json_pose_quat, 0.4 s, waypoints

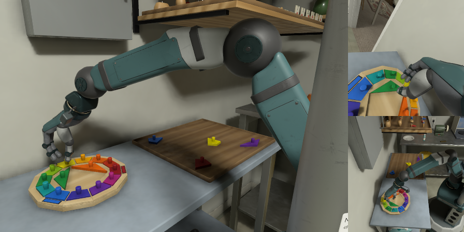R 398 541 86, 4 -1 -100, 51 86 1, 23, tips 15 28 125, 24 66 126, 7 66 125. Base. Camera -216 356 367, 94 -20 -28, -20 -98 1
{"arm": {"position": [0.398, 0.541, 0.086], "rotation": [0.019, 0.263, 0.965, 0.002], "gripper": 0.023, "thumb": [0.015, 0.028, 0.125], "index": [0.024, 0.066, 0.126], "middle": [0.007, 0.066, 0.125]}, "base": [0.000, 0.000, 0.000]}

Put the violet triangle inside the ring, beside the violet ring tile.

{"arm": {"position": [0.432, 0.405, 0.087], "rotation": [0.013, 0.354, 0.935, -0.015], "index": [0.024, 0.067, 0.126]}}
